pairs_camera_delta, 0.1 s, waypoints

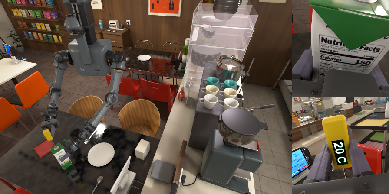R -632 251 1071, 34 58 -74, -94 23 -25, 33. L -631 434 1205, -68 64 -36, -71 -44 56, 72. Base. Camera 1212, -3 -77 -63

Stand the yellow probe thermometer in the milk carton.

R: position x=+0 y=+6 z=+5 rotation rx=+1.1 ry=+0.1 rz=-0.1 grip=-6 | L: position x=+0 y=+0 z=+0 rotation rx=+0.1 ry=+0.0 rz=+0.0 grip=-5 | base forward=+0 left=+1 turn_left=+0.0
